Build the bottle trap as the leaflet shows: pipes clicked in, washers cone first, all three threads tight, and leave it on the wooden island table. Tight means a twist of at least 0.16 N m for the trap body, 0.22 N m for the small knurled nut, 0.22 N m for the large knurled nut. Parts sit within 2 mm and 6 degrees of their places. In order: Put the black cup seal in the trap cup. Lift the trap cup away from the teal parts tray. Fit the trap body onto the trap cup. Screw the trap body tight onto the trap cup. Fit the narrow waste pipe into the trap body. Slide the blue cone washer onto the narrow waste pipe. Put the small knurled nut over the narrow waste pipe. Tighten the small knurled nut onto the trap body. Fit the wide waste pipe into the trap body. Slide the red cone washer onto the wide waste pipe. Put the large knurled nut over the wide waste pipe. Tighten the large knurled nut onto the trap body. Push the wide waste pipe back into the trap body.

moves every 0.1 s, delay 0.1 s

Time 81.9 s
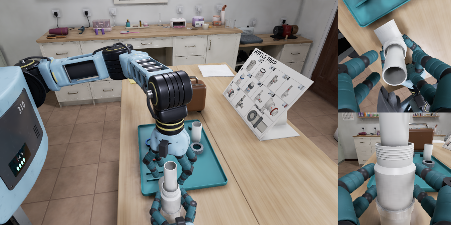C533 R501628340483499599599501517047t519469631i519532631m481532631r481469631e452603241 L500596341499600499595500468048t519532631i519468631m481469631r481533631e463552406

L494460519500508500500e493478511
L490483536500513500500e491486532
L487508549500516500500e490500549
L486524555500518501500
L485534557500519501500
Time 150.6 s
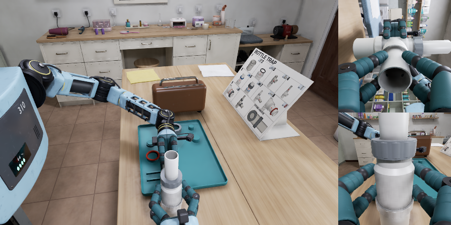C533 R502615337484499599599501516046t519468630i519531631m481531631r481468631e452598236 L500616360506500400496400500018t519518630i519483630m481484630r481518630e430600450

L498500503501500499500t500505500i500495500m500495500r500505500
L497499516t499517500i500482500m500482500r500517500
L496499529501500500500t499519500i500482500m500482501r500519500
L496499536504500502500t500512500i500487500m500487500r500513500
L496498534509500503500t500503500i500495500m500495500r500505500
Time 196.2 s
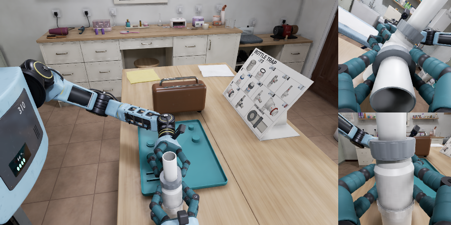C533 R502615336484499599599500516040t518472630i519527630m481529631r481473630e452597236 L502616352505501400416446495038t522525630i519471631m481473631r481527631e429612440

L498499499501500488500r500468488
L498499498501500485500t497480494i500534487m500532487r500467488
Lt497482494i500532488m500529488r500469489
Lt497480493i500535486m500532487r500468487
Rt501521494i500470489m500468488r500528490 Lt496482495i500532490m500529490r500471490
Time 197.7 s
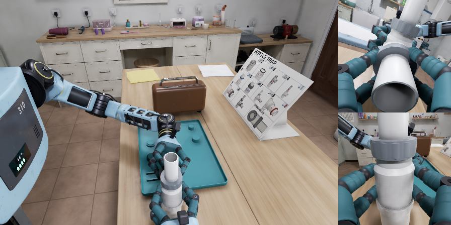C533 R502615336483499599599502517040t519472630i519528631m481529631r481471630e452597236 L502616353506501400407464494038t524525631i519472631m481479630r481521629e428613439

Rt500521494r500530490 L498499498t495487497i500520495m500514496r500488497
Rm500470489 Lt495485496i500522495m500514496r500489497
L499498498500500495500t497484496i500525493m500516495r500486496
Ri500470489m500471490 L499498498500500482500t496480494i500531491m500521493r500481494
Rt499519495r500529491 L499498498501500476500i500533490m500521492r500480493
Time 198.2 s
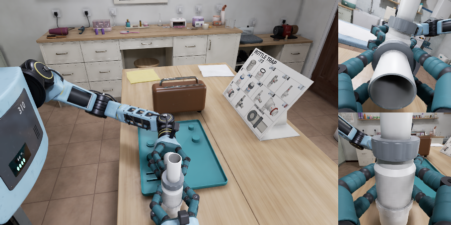C533 R502615336483499599599501517040t519472630i519528631m481528631r481472630e452597236 L502616353506502400404471494046t523529632i519466632m481480630r481519629e428614439

Rm500471490 Li500531490m500519493r500484494
Rr500527491 L499499498500500489500t495498499i500502499m500493502r500508503
Rr500528490 L499498499t496490498i500513498m500500501r500502502
Ri500471490r500527491 Lt497484496i500524495m500505499r500496500
Rm500471490 L499499500t498478493i500532491m500517493r500483493
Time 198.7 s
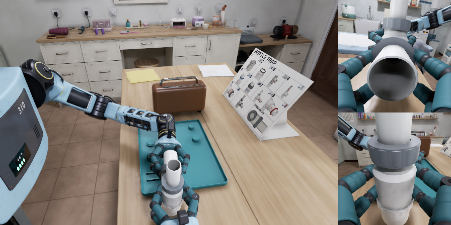C533 R502615336484499599599501516037t518473630i519527631m481528631r481472630e452597236 L502615352506501400401487494050t520531632i519464632m481483629r481516629e428615438

Rt501517495i500475491m500473491r500526492 Lt498475492i500536488m500521490r500479490
Rt501515496i500477492m500475492r500524493 Lt498474492i500538487m500520491
Rt500513496i500479493m500477493r500522494 Lt497475493i500538488r500486493
Rt500511497i500481494m500479494r500520495 Lm500512494r500491495
Ri500482495m500480495r500520495 Li500533490m500512495r500490496
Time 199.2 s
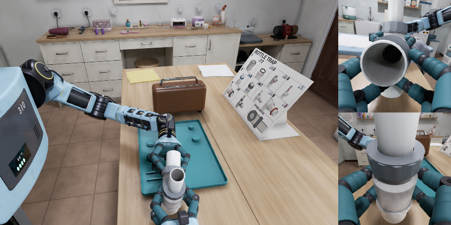C533 R502616336484500599599501516034t519475630i519526630m481528631r481471630e451597236 L502615353506501400401488494031t520519629i519472630m481495625r481505624e427615438

Rt500508498 Lt499493499i500518495m500501500r500498501
Rt500506499i500489498m500483496r500520496 Lt500498501i500507499m500489504r500510505
R497500502t500499501i500500501m500489498r500512498 Lt500502502i500497501m500487505r500512506
Rt500492503i500510503m500499500r500502500 Li500496501m500488505
hold
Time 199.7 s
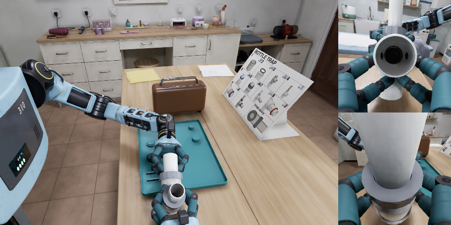C533 R502615336484499599599501516018t519482629i519516628m481527631r481472631e451597236 L502616352506501400401488494030t519522631i519476630m481492627r481513629e427615438

hold
R498499501500499500500t500497500r500503500
Rt500498500i500502501
Rm500496500r500504500
hold
Rm500495500r500505499
hold
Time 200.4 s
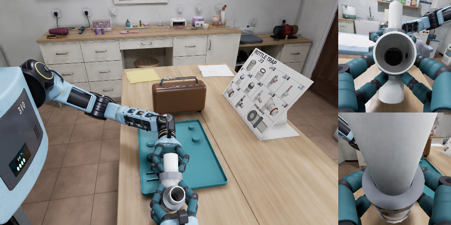C533 R501615337484499599599501516036t519474631i519526631m481529632r481472631e452598236 L502615352506501400401488494033t519523631i519474631m481483631r481517631e428615438

Rm500494499r500505499
Rm500493499r500506499
Lt500503500i500497501m500495501r500505501
Rm500492499 Lt500512500i500490501m500484501r500516501
Rr500507499 Lt500519500i500484500m500475500r500524500
Rm500491499 L499500500500500499500t500518500i500484500m500477500r500523500
Rm500491498 L498499505r500515499e500497504
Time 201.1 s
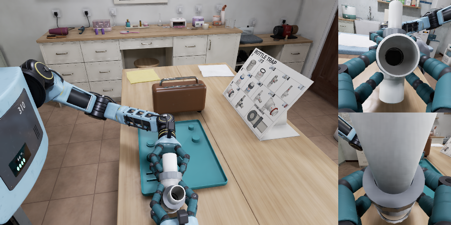C533 R501615337483499599599501517036t519474631i519526631m481528632r481472631e452598236 L502615352506501400401488494050t519533631i519467631m481471632r481529632e428615438

Rr500508498 L498499510500500500500
Rm500492498r500508498 L498499511500500501500
Rm500492498
Rr500508498
Rm500491498r500509498
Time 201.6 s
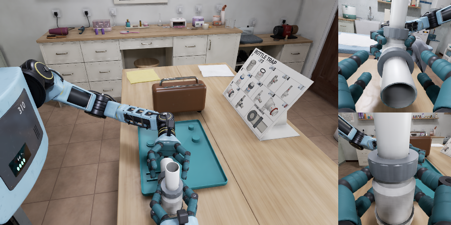C533 R501615337483499599599501517036t519474631i519526631m481528632r481472631e452598236 L502615355506501400401488494071t519544631i519456631m481456631r481544631e427614439

hold
hold
R499507501498500499500m500490498r500510498 L498499507
R499515502496500499500 L498499513
R499521503495500499500r500511498 L498499512
R498521503495500499500m500489497
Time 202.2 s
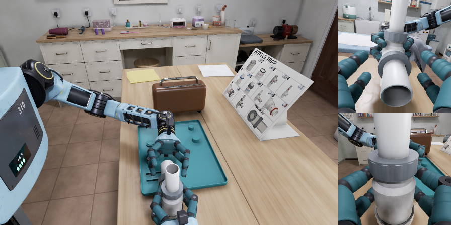C533 R501618337483502599599501517036t519474631i519526631m481528631r481472631e452598236 L502615357506501400401487494072t519544631i519456631m481456631r481544631e426614440

R498518502
R498513501r500512498
Rm500488497
R498503500
Rr500513497
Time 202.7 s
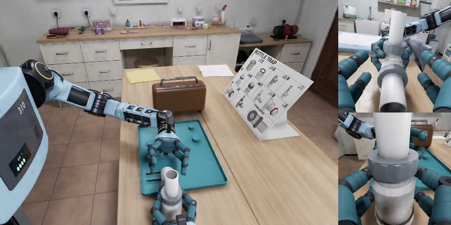C533 R501625337483505598599501517036t519474631i519526631m481528631r481472632e452599238 L502615358506501400401487494072t519544631i519456631m481456631r481544631e426613441

Rm500487497
hold
Rr500514497
Rt500486500i500512500m500500499r500501499
Rt500477500i500518500m500508500r500492500
Rt500481499m500511499r500489499
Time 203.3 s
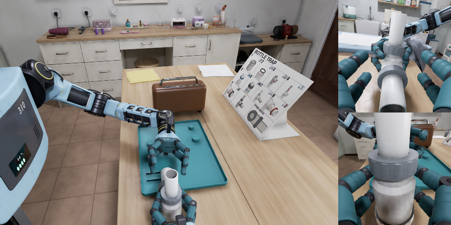C533 R501625337483505598599501517047t519468631i519530631m481529631r481472631e452599238 L502615358506501400401487494072t519544631i519456631m481456631r481544631e426613441

R499499500500500501500t500492499m500512499r500487499
Rt500501500m500510500r500489500
Rm500507500 L499500501
R499501499501500500500
R499505495503500500500
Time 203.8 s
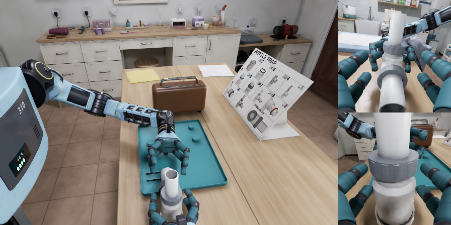C533 R501625337483505598599502517072t519456631i519544631m481542631r481457631e452599238 L502615358506501400401487494072t519544631i519456631m481456631r481544631e426613441

R498508492504500499500
R498510491505500500500
R498508492504500500500
hold
hold
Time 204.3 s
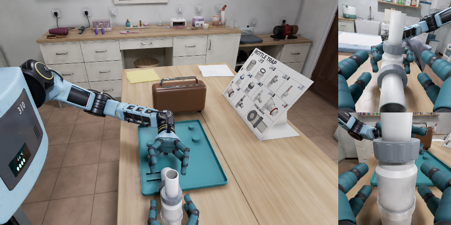C533 R501628334483500599599501517071t519456631i519544631m481543631r481457631e451601238 L502615359506501400401487494072t519544631i519456631m481456631r481544631e426613441

hold
hold
R500500500t500506500i500495500m500493501r500505500
R502500499500500501500t500512500i500489500m500487501r500511500
Rt500512500i500488500m500487500r500511500
R501499500500500500500t500512500i500488500m500488500r500511500
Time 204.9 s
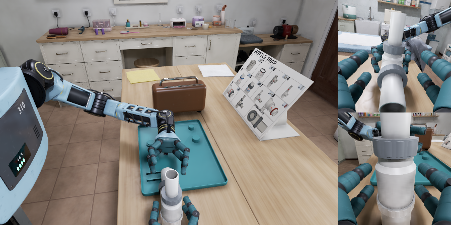C533 R501628334483499599599501517058t519464631i519538631m481536632r481462631e451602239 L502615359506501400401487494072t519544631i519456631m481456631r481544631e426613441

Rt500502499i500497499m500497499r500503499
Rt500510498i500485497m500483496r500515497
Rt500519494i500471491m500469490r500529491
Rt500525493i500464487m500462486r500536487
hold
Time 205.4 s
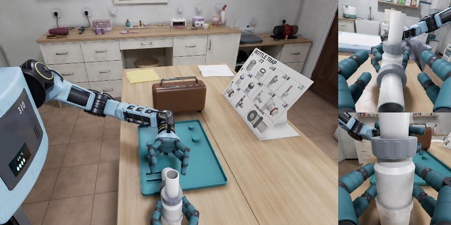C533 R502628334483499599599501517047t519469630i519532631m481531631r481468631e451602239 L502615359506501400401487494072t519544631i519456631m481456631r481544631e426613441

hold
R498491500m500464486 L498499500500498500500
R498483500 L497500500500497500500
R498476500 L496500500500497500500
R498473500
R499473500
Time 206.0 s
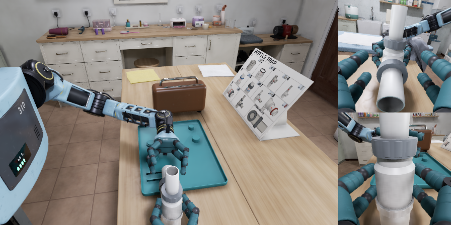C533 R502624334484500599599501516047t519469630i519532631m481531631r481468631e451600237 L501616359508501400401487492072t519544631i519456631m481456631r481544631e424614442

R499475500
R499482500
hold
hold
hold
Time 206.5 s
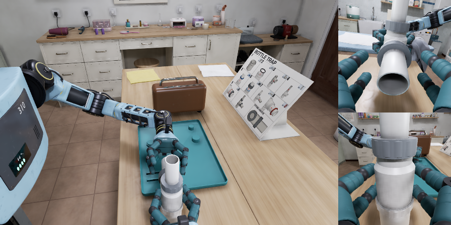C533 R502616334484500599599501516047t519469630i519532631m481531631r481468631e451597235 L501616359509501400401487491072t519544631i519456631m481456631r481544631e424614442

R499498500 L499499500
hold
Lt500489500i500512500m500511500r500488500
L499499500500500499500
Lt500489500i500512500m500511500r500488500
Lt500488500i500512500m500512500r500488500
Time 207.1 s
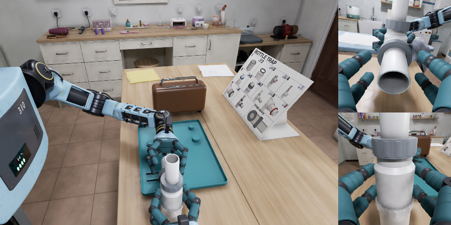C533 R502615334483499599599501517047t519469630i519532631m481531631r481468631e451597235 L501616359509501400401487491057t519536631i519463631m481462632r481537631e424614442

Lt500488500i500512500m500512500r500488500
Lt500487500i500512500m500513500r500488500
Lt500497499i500504499m500505499r500496499
L499500500500500501500t500489497i500516495m500517495r500484495
Lt500496499i500505499m500505499r500496499
